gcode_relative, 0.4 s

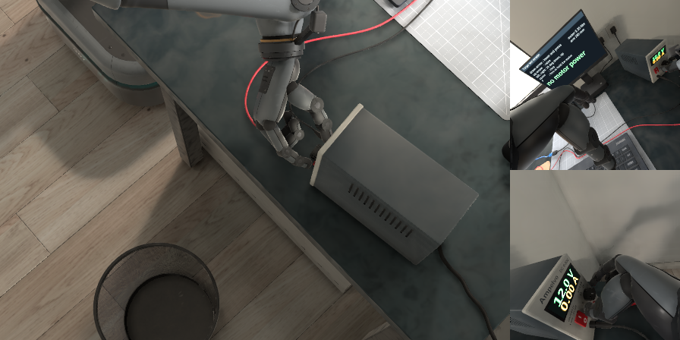R 724 -162 73, 84 8 -54, 2 -99 -12, 19, tips 16 22 123, 26 71 125, 6 44 75, -13 40 67. L 596 133 240, 0 0 -100, -100 0 0, 96, tips 17 13 122, 29 -106 124, 6 -107 125, -18 -107 121. Camera 924 -469 1125, -21 20 -96, 68 73 1

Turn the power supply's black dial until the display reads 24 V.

T1 G91 G1 X-1.3 Y0.2 Z-2.0 A0.0 B0.0 C0.0 S11.3
T1 M100 (thumb) 1.0 4.4 0.1
T1 M100 (index) -0.2 -7.7 -0.4
